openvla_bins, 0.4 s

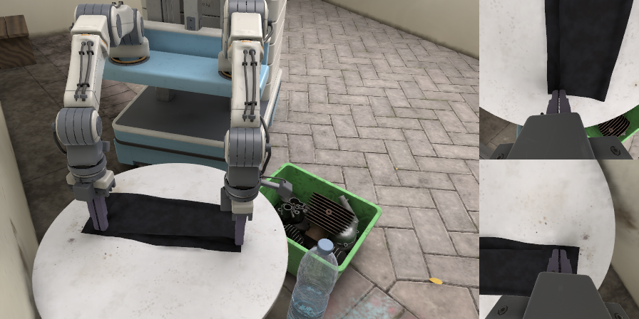R -304 141 794, -5 83 56, -99 -12 8, 2. L -1 168 782, -4 78 62, -4 -63 78, 2. Camera 960, 4 -78 -62

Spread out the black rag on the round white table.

128 128 128 128 128 128 115 128 128 128 128 128 128 117
